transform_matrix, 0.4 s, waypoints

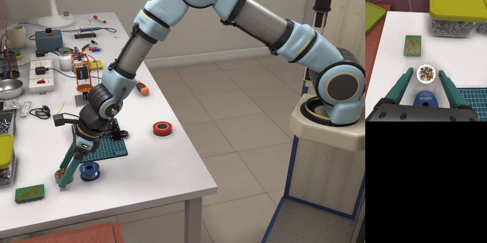R 528 -725 19, 35 -40 -85, -76 -65 0, 68. Camera 1126 -53 685, -76 -40 -51, -47 89 0
matrix: 0.549 -0.760 0.347 0.528 -0.645 -0.649 -0.402 -0.725 0.531 -0.004 -0.847 0.019; gripper: 0.068

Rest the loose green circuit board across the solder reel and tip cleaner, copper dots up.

matrix: 0.550 -0.759 0.349 0.551 -0.642 -0.651 -0.404 -0.734 0.534 -0.002 -0.845 0.071
